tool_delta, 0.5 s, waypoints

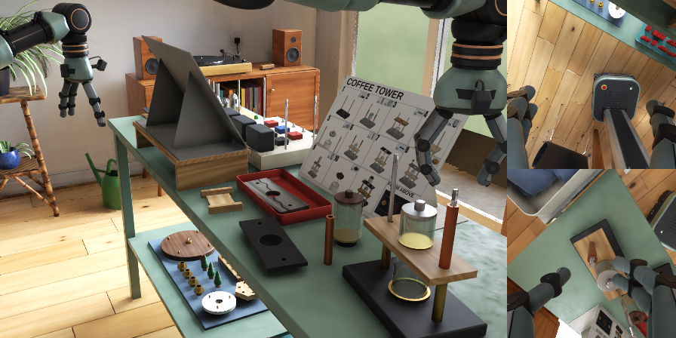R 282 260 663, 0 100 0, -99 0 17, 49, tips 0 -34 145, 12 33 146, -12 33 146. L -427 332 1252, 0 100 0, 77 0 -64, 126, tips 0 75 145, 12 -74 147, -12 -74 147. Base. Camera 525, 0 36 93, 100 0 0

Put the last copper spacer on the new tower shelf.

R387607492500499461501t500500500i500500500m500501500 L500500500 B500500500
